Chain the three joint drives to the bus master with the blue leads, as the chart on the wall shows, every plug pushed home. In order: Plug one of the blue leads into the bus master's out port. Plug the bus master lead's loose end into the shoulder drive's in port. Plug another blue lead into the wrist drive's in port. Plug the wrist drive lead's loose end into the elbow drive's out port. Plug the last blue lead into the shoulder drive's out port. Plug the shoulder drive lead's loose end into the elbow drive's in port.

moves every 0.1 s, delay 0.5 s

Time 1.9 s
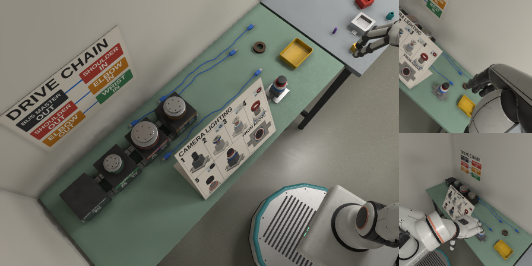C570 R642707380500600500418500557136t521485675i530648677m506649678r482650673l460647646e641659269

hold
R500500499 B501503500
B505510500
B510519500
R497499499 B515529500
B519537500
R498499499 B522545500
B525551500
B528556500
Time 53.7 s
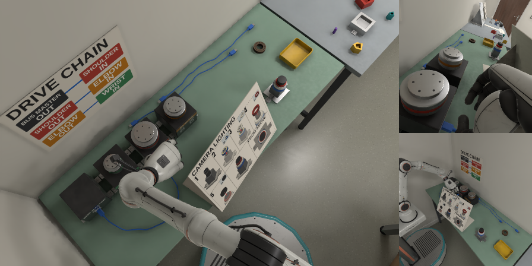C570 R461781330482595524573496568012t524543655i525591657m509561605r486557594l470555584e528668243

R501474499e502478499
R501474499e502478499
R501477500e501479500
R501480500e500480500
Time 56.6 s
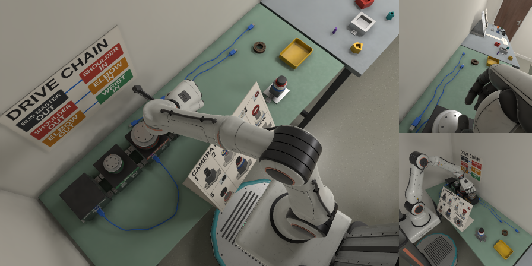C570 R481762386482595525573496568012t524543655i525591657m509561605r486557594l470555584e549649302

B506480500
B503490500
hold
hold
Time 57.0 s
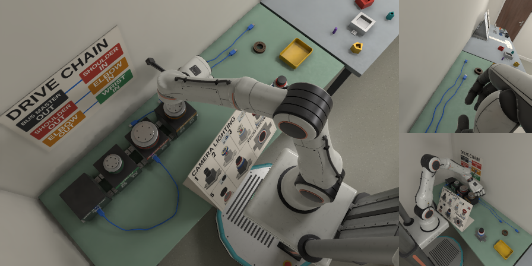C570 R489762407482595524573496568012t524543655i525591657m509561605r486557594l470555584e557649322

hold
hold
hold
hold
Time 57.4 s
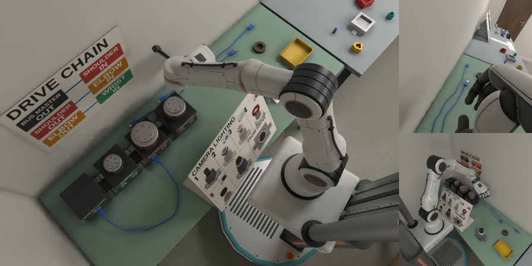C570 R492762415482595524573496568012t524543655i525591657m509561605r486557594l470555584e559649328

R514502516495494502500t500497500i499503500
R526506532490487503500
R535507542487483504500
R536508544487481504500
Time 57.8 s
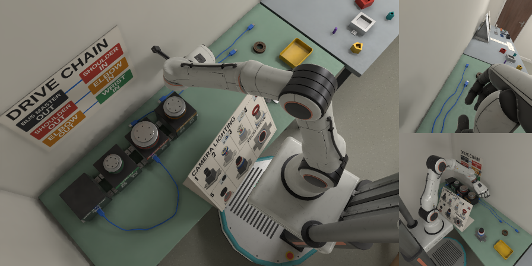C570 R492762414482595525573496568012t524543655i525591657m509561605r486557594l470555584e559649327

R533509541489480503500
R531511537492480501500
R529513533495480500500
R529514531497480500500
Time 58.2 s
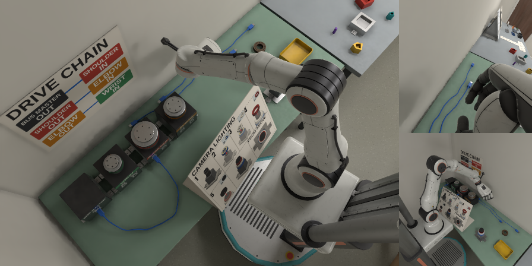C570 R500765424477597509561508579016t524540655i524594657m509562605r486557594l470555584e565647331

R527515528499480500500
R524516524501479501500
R521516519503480501500
R519516516504482502500
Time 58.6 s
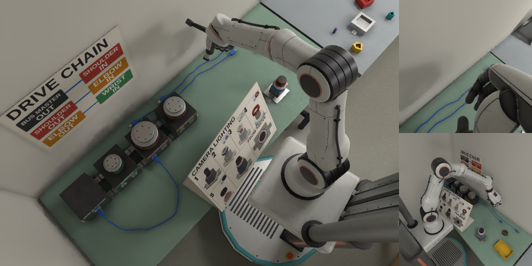C570 R513770439476596487535521591016t524540655i524594657m509562605r486557594l470555584e571649341

R516515513505483502500
R515515512505484502500
R513513511505486503500
R513513511505487503500
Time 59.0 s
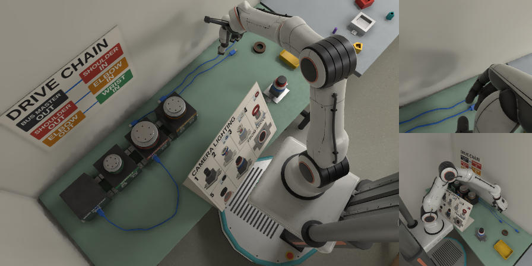C570 R524778449481596479505523597016t524540655i524594657m509562605r486557594l470555584e574653350

R512512510506487502500
R512512509507486502500
R512512509508487501500
R511511508510488500500
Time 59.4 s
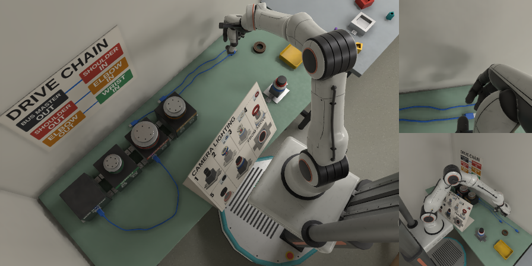C570 R530785454483597480481517597016t524540655i524594657m509562605r486557594l470555584e577657357

R509510506511489500500
R509509505511490499500
R508507504511492499500
R507507503511493499500
